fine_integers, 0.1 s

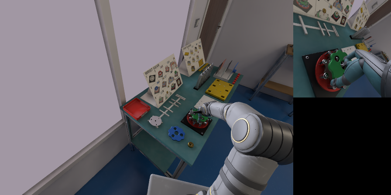R 547 -60 874, -4 -4 -100, 99 -12 -3, 59, tips 11 2 104, 17 35 54, 3 110 101. Base. Camera 21 176 1482, 72 15 -68, 20 -98 0
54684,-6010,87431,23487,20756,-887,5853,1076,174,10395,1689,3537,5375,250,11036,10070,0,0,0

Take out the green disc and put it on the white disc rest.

54989,-5506,91500,23471,20756,-885,4336,934,1783,10329,1684,3511,5389,251,9872,10608,0,1,0
